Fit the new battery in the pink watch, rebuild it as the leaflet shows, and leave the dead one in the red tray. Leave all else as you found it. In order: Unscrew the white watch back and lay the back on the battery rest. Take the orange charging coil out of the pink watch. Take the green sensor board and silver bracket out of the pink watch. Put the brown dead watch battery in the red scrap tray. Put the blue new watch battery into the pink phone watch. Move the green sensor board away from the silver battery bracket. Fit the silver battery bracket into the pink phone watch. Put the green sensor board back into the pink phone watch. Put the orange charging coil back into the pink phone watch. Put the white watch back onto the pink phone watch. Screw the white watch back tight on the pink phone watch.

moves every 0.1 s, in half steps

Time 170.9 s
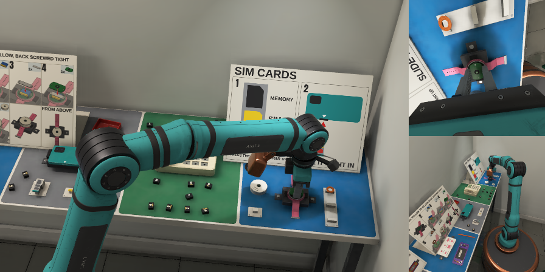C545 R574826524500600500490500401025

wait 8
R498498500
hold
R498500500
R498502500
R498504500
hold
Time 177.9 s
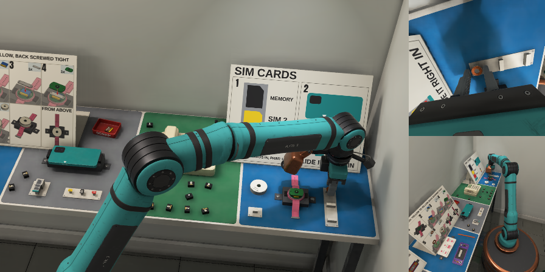C545 R600830530500600500490500401029

hold
hold
R498496500500500500497
R498496500500500500496
R498496500500500500497
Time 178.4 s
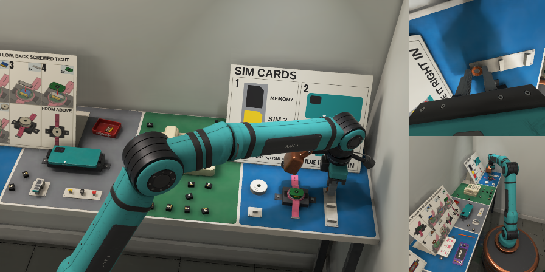C545 R600830530500600500490500401025

hold
R498496500500500500497
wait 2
R496498499500500498496
R496498499500500498508
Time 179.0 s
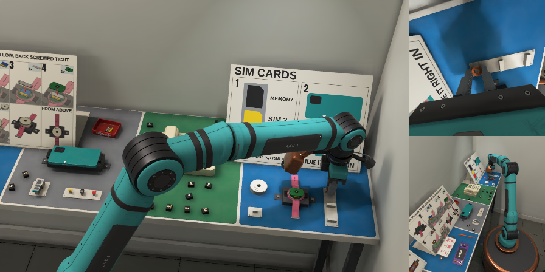C545 R600830530500600500489500401023

hold
hold
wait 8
R498494500500500500505
R498492498
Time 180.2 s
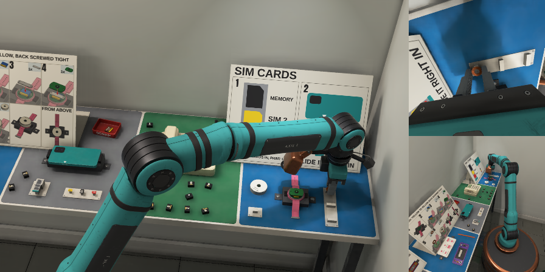C545 R600830530500600500490500401023

R498488498
R498484498
R494480499
R488476497
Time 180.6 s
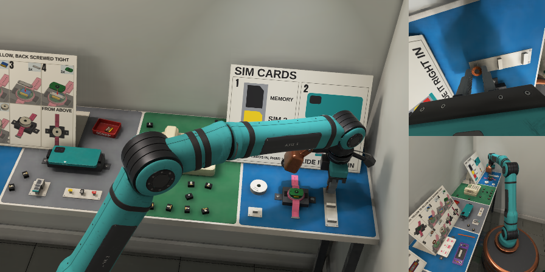C545 R600828530500600500489500401023

R479474495
R469470493
R455470490
R442472487
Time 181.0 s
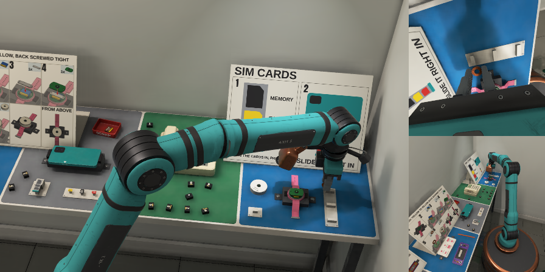C545 R594824528500600500489500401023

R434480485
R430486484
R428492484
R430496484
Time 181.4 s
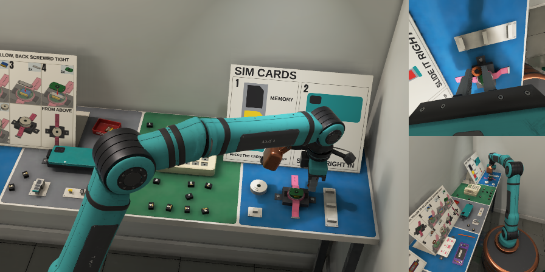C545 R584822526501600500490500401023

R436500485
R445504488
R463510492
R477512495
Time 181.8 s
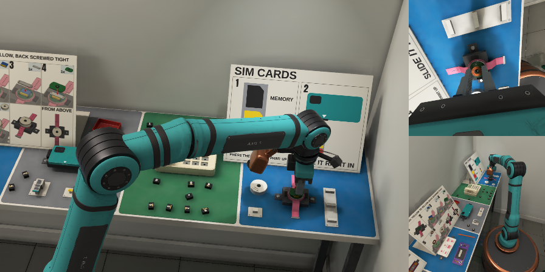C545 R574823524501600500490500401023

R488510497
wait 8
R498498500
hold
R498500502
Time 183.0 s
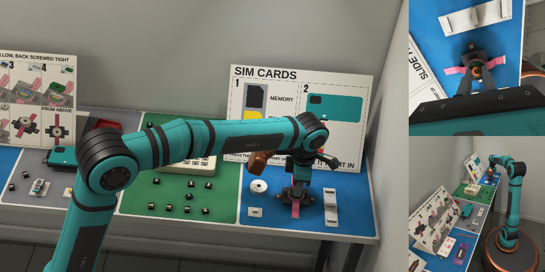C545 R574825524500600500490500401023

hold
R498502500
hold
hold
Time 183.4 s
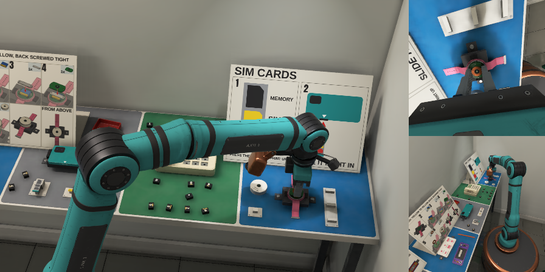C545 R574825524500600500490500401023

R498500500
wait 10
R496498499
hold
R496500499
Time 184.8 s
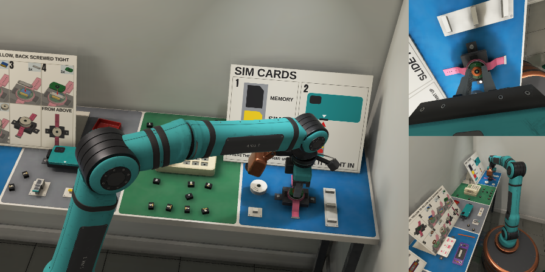C545 R574826524500600500489500401023

hold
R498502500
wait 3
R498500500
R498498500
hold
hold
R496496499500500500514
R496496499500500500511
hold
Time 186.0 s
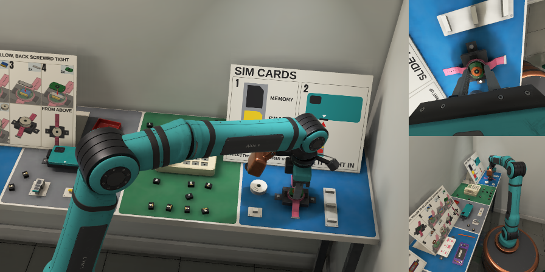C545 R573826524500600500490500401034

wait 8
R498496500
R498494500500500500508
R498490500
R498486500500500500520
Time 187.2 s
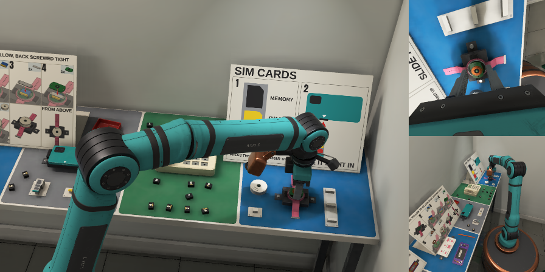C545 R574825524500600500490500401052

R492484500
R483482504
R470488507
R458492513
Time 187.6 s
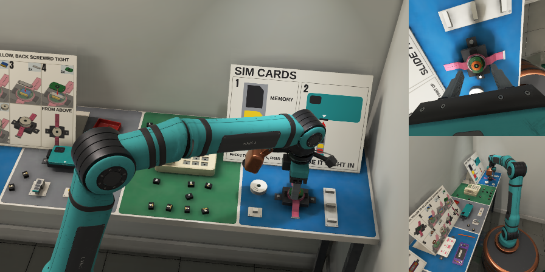C545 R571823524500600500489500401062

R445496518
R435498522
R429500525
R429502525
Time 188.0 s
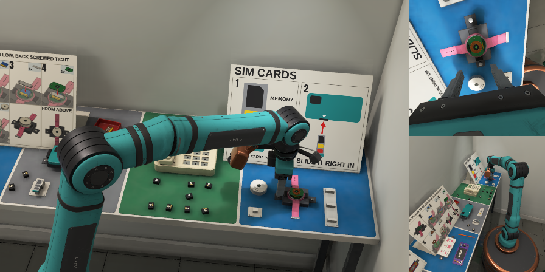C545 R560824528500600500489500401062

R429508525
R433516524
R444524520
R460530513
